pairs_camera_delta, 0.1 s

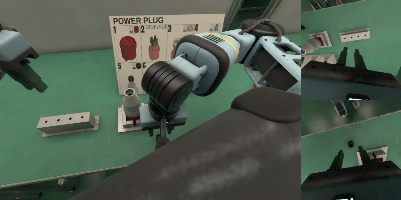R 31 97 399, 1 59 81, -99 12 -8, 47. L -276 -36 302, 0 58 81, -97 -19 14, 22. Camera 454, 0 -59 -81

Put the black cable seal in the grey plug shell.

R: position x=+1 y=+13 z=+17 rotation rx=+0.0 ry=-0.1 rz=+0.1 | L: position x=+0 y=+0 z=+0
